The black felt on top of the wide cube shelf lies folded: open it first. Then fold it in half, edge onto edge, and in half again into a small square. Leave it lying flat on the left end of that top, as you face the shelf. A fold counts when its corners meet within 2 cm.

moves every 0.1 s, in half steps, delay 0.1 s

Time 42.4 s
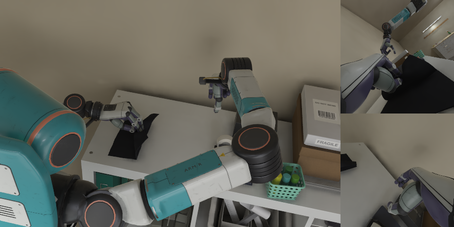C540 R558711513500600500494500600054t515513622i524582623m506582623r491532578l482532571e565662408 L499742511575566492435575507000t514458621i524447620m506447622r492471564l483469557e381742476

hold
L494502499500502500500
L488506502500504500500
L484512503500506503500
L481514503501506504500
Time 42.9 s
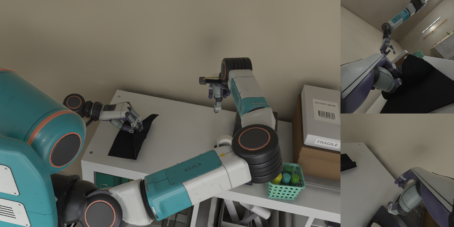C540 R558711513500600500494500600054t515513622i524582623m506582623r491532578l482532571e565662408 L498743511575566491435575508000t514458621i524447620m506447622r492471564l483469557e381742476

L484512503501506504500
L490512500500506503500e497494503
hold
hold
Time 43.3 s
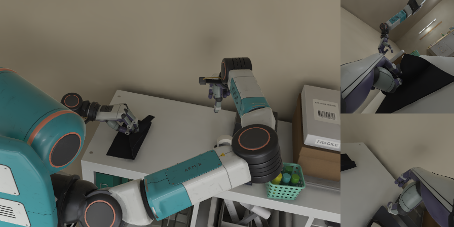C540 R558711513500600500494500600054t515513622i524582623m506582623r491532578l482532571e565662408 L495746511572568487433573511000t514458621i524447620m506447622r492471564l483469557e380742476

hold
hold
hold
hold
L497496500t507464476i495518492m499518489r499500500l500500502
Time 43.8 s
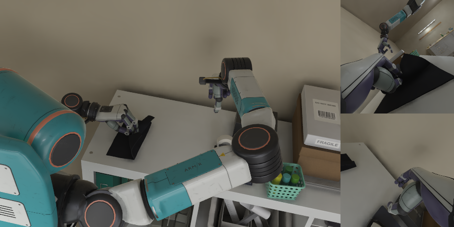C540 R558711513500600500494500600054t515513622i524582623m506582623r491532578l482532571e565662408 L495747511572568487433573511000t514458621i524447620m506447622r492471564l483469557e380741476

L496494501t503487493i500497501m500497498r499500504l500499504
L493494501t501521502i502472503m501475501r499499509l500500507
L493494501t501537501i502465502m501470501r500499507l500500508
L494492499t500544501i499467500m500470501r500499504
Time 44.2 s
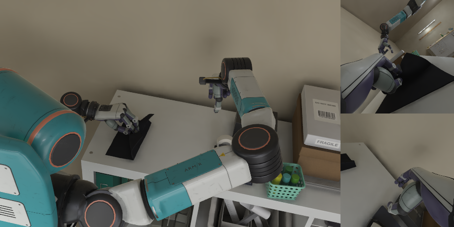C540 R558711513500600500494500600054t515513622i524582623m506582623r491532578l482532571e565662408 L494746511572568487433573512015t515463621i525433624m506434623r492471570l483469561e379741476

L496492501t499525499i498483498m500482499r500499503
L496496501i498495499r500499503l500499502
L491498502t501509499m500497500r500499503l500499502
L475490505t500509499r500499503l500499502
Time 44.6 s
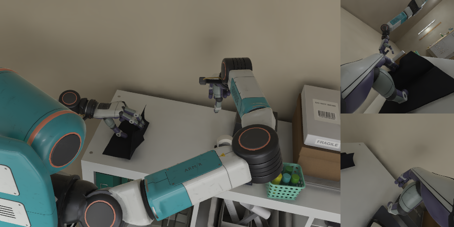C540 R558711513500600500494500600054t515513622i524582623m506582623r491532578l482532571e565662408 L493744512572568487433573512066t515491622i524410622m506410623r492469575l482468566e379740477

L460484508t500509499l500499505
L452480508501498502500t499506499
L452478508501496502500t499498500l500500503
L454474507501492507500t500496501
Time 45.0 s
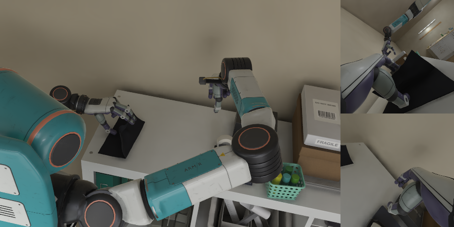C540 R558711513500600500494500600054t515513622i524582623m506582623r491532578l482532571e565662408 L484740513572569488432573511075t515500621i524410622m506409623r492468578l482468570e373739476

L455474506500486513500e443462506
L458470506503482516500t500498501e438448510
L463470505503478519500
L474470503499474521500t500499500
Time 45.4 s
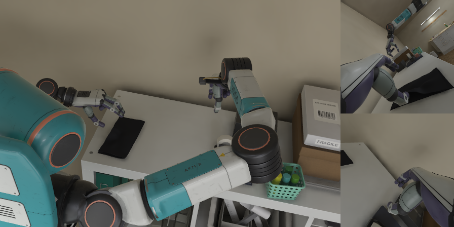C540 R558711513500600500494500600054t515513622i524582623m506582623r491532578l482532571e565662408 L475735515565576497425565504071t515496622i524410622m506409623r492468578l482468570e361732477

L487468500498472520500
L493468498498472520500
L493468498497472518500
L496472498497474515500
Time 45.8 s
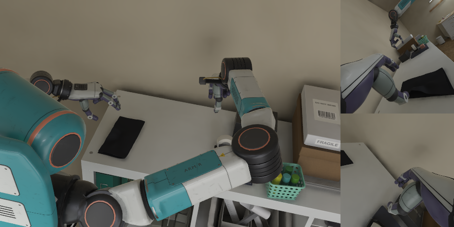C540 R558711513500600500494500600054t515513622i524582623m506582623r491532578l482532571e565662408 L471729516552585509416553487070t515495622i524410622m506409623r492468578l482468570e352716480

L496480498497480513500
L497490500498490507500
L500496500
hold
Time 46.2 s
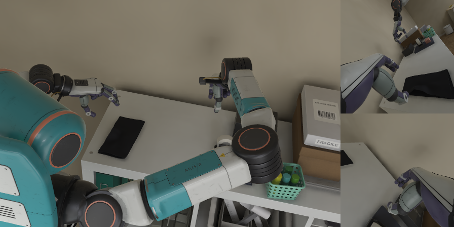C540 R558711513500600500494500600054t515513622i524582623m506582623r491532578l482532571e565662408 L470725516545588513415547476070t515495622i524410622m506409623r492468578l482468570e351709482

hold
L503502497498492504500
L507506496495484507500
L512508495492476509500
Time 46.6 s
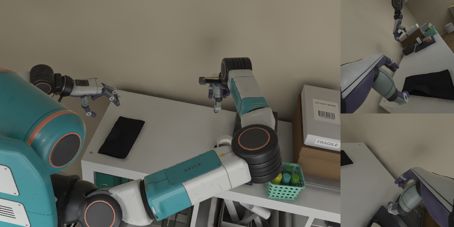C540 R558711513500600500494500600054t515513622i524582623m506582623r491532578l482532571e565662408 L471726516543589514415545472070t515495622i524410622m506409623r492468578l482468570e352709482

L515510496490470513500e528492515
L515508496490468513500e538492518
L515510496490468513500
L515512496490468513500
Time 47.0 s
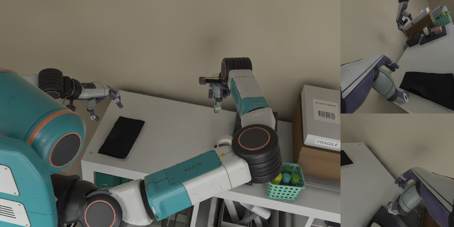C540 R558711513500600500494500600054t515513622i524582623m506582623r491532578l482532571e565662408 L474728515531594515420535451070t515495622i524410622m506409623r492468578l482468570e358708485

L517510496489468515500
L517510496489468515500
L515510496492468515500
L515510496492468515500
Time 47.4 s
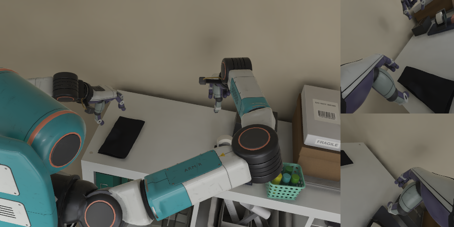C540 R558711513500600500494500600054t515513622i524582623m506582623r491532578l482532571e565662408 L477731515517598513432522430070t515495622i524410622m506409623r492468578l482468570e369708489

L516510497490468513500
L519518497489468512500
L522522495488466510500
L525526495488466507500
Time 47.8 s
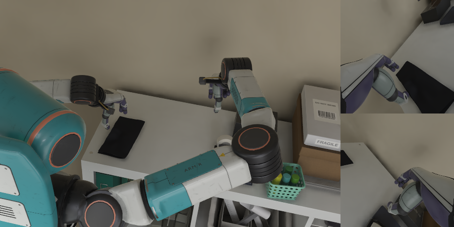C540 R558711513500600500494500600054t515513622i524582623m506582623r491532578l482532571e565662408 L480735514506600508450509414070t515495622i524410622m506409623r492468578l482468570e382706491

L525528495489468506500e558500501
L520524496489474506500
L516516497493480504500
L507510496497488503500
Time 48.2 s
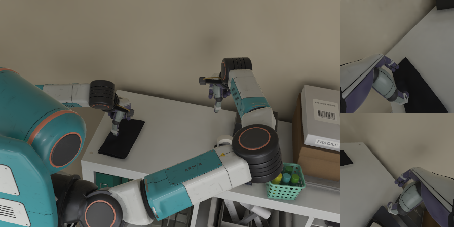C540 R558711513500600500494500600054t515513622i524582623m506582623r491532578l482532571e565662408 L485740513500600500470500405070t515495622i524410622m506409623r492468578l482468570e394707492

hold
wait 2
L500498500
hold
L500498500
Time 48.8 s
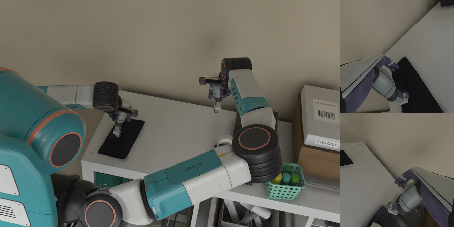C540 R558711513500600500494500600054t515513622i524582623m506582623r491532578l482532571e565662408 L485741513499600499473499404070t515495622i524410622m506409623r492468578l482468570e397707492

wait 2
L500508500
L500518500
L500530500499500498500
L500534500
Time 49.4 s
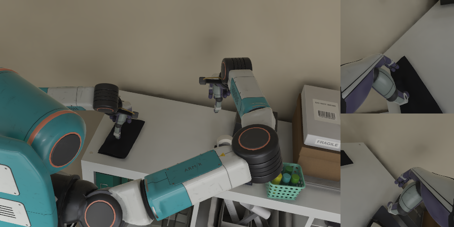C540 R558711513500600500494500600054t515513622i524582623m506582623r491532578l482532571e565662408 L486744513499600499473499404070t515495622i524410622m506409623r492468578l482468570e397708491

L500526500
L499516498
L499514498
L499512498
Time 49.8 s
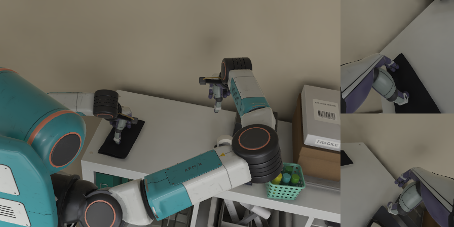C540 R558711513500600500494500600054t515513622i524582623m506582623r491532578l482532571e565662408 L485749513500600499473499404070t515495622i524410622m506409623r492468578l482468570e396712491

L500510500
L500510500
hold
hold
L499510496t500498500i500506501m500502500
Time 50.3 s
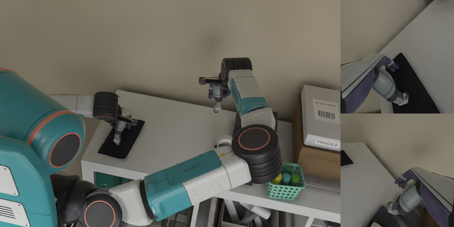C540 R558711513500600500494500600054t515513622i524582623m506582623r491532578l482532571e565662408 L486750513500600499473499404071t515496622i524410622m506410623r492468578l482468570e396713490

L498510494t500495500i500509501m500505500
L496510493
L498510491t500495500i500505500m500505500
L498510491m500505500
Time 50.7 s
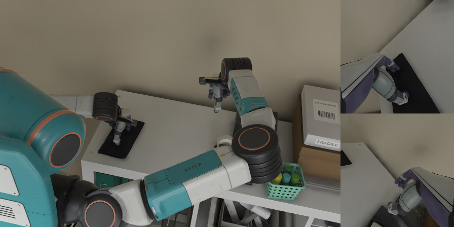C540 R558711513500600500494500600054t515513622i524582623m506582623r491532578l482532571e565662408 L485750512500600499473499404063t515493622i524416623m506413623r492468578l482468570e396713490

L497510490i500503500m500505500
L495510491t501497500i500504500m500505500
L496510493t500497500i500504500m500505500
L498510491t500497500i500504500m500505500
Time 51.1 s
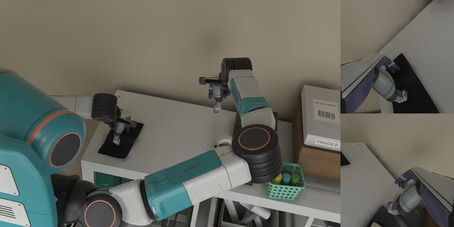C540 R558711513500600500494500600054t515513622i524582623m506582623r491532578l482532571e565662408 L485750511500600499473500404056t515489622i524419623m506416623r492468578l482468570e396713490

L497510490t500497500i500504500m500505500
L497510490t500497500i500505500
L497510490t500498501m500505500
L497510490t500498501i500505500
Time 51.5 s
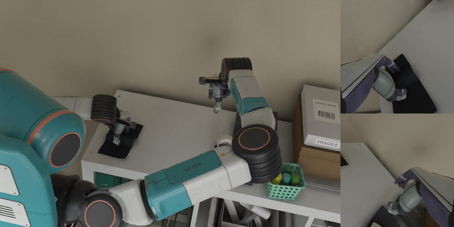C540 R558711513500600500494500600054t515513622i524582623m506582623r491532578l482532571e565662408 L485750510500600500473500404048t515484621i524422623m506419623r492468578l482468570e395713490

L497510490t500499501i500506500m500504501
L497510490t500499500i500506500m500504500
L495510491i500507500m500505500
L495510491t500499500i500507500m500505500
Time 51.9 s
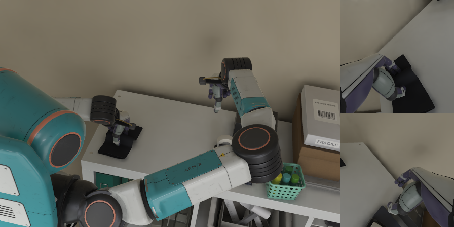C540 R558711513500600500494500600054t515513622i524582623m506582623r491532578l482532571e565662408 L484750508501600500473500404039t515480621i524428623m506423623r492468578l482468570e395714490

L495510491t500498501i500508500
L497510490i500508499m500504500
L498510491t500497501i500509499m500504500
L498510491t500497501m500504501
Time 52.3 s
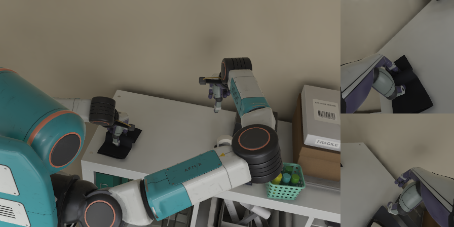C540 R558711513500600500494500600054t515513622i524582623m506582623r491532578l482532571e565662408 L484750507501600500473500404029t515476622i524435623m506428622r492468578l482468570e395714490

L497510490t500497500m500504500
Lt500497500i499504499m500504500
L496510493t500497500i500505499m500505500
L495510491t500497501e496498501
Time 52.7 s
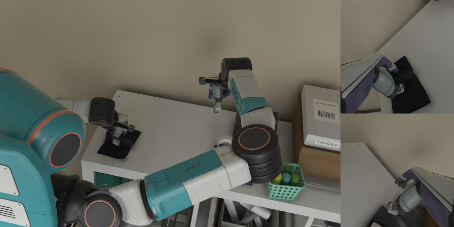C540 R558711513500600500494500600054t515513622i524582623m506582623r491532578l482532571e565662408 L484750506500600499473499404019t515471621i524441622m506433622r492468578l482468570e395714490

L495510491t500497501i500501500m500504501
L496510493t500497500i499503499m500504500
L496510493t500497500i499506498m500504500
Lt500496500i500505499m500505500
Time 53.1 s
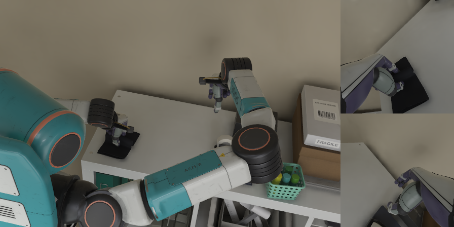C540 R558711513500600500494500600054t515513622i524582623m506582623r491532578l482532571e565662408 L483750505500600499473500404011t515466621i524444622m506438623r492468578l482468570e394713490

Li500502500
Li499503499m500504500
Lt500502500i499506498m500505500
L497508497i499505498m500505500
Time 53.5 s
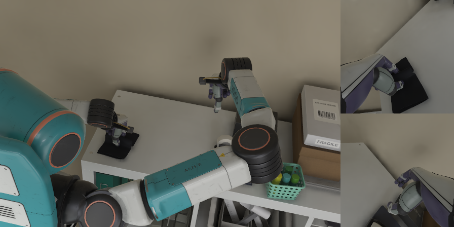C540 R558711513500600500494500600054t515513622i524582623m506582623r491532578l482532571e565662408 L483750505500600499473500404007t515465622i524445621m507441623r492468578l482468570e394714490

R501500502500502500500 L497494497m499500500
L499476496i499504499m500498500
L500452497i500498501
L502438499502502499500i500493502
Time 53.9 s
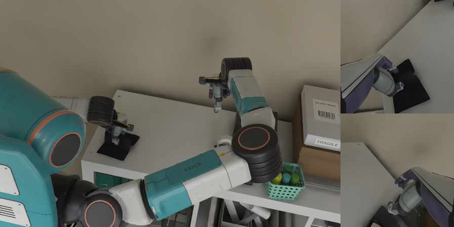C540 R558711514500600500495500600054t515513622i524582623m506582623r491532578l482532571e565662408 L483747504500600499473499404007t515468622i524448620m506442623r492468578l482468570e395713491

L506436501503508495500i500497501
L511444501506514492500i500502499
L518464503509522490500i500505499
L524484504513528484500i500504499e477498501
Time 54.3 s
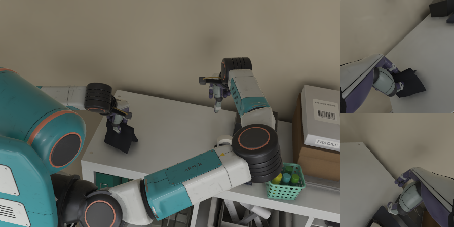C540 R558711514500600500495500600054t515513622i524582623m506582623r491532578l482532571e565662408 L485734504504600502466504406009t515467622i524446621m507442623r492468578l482468570e395707492

L527492504514530483500i500503499
L525494502514532483500t500498500m500501500
L525496502513532481500t502481493i497508497m499509496r500501498l501500499
L525496505513530481500t505466483i495515493m498518491r500501496l501501496
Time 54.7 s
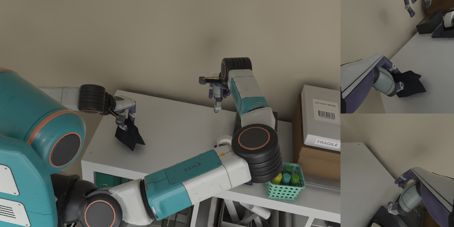C540 R558711513500600500495500600054t515513622i524582623m506582623r491532578l482532571e565662408 L492732506518598510446518418007t515467622i524448620m507442623r492468578l482468570e390708492

L525496505514530483500t507457473i493521489m498522487l502501496
L525496505514530483500i494522489r500501496l502501496
L525496505513530481500i493522488r500501496l502500496
L525496505513530481500t507460473i493523488m498519489r500501496l501501496
